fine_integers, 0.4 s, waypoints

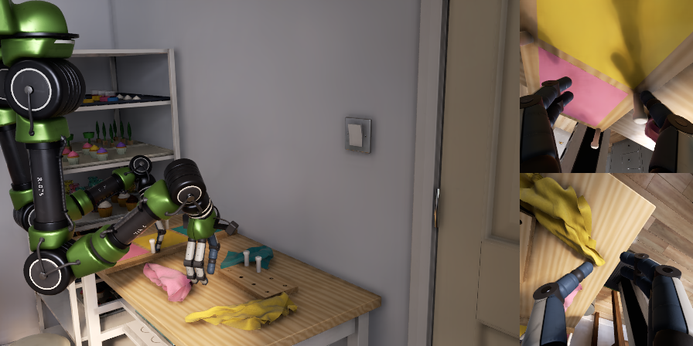R 339 -365 924, 0 0 -100, -84 -54 0, 38, tips 0 -28 145, 12 27 146, -12 27 147. L 434 185 825, -27 3 -96, 45 -88 -16, 97, tips 0 58 145, 12 -56 146, -12 -56 147. Base. Camera -204 -1303 1383, 59 78 -21, 80 -60 -3
33904,-36533,92388,27534,-15064,-60,3808,0,-2797,14538,1152,2726,14618,-1151,2718,14653,43443,18521,82506,-29258,-7304,3976,9674,0,5797,14545,1152,-5605,14635,-1152,-5570,14709,0,0,0

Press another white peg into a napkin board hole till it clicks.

33878,-36529,92386,27540,-15067,-63,3812,0,-2790,14542,1151,2718,14624,-1151,2646,14664,42673,18688,82473,-29275,-7220,3991,9424,0,5549,14516,1151,-5609,14650,-1152,-5560,14717,-11,3,2
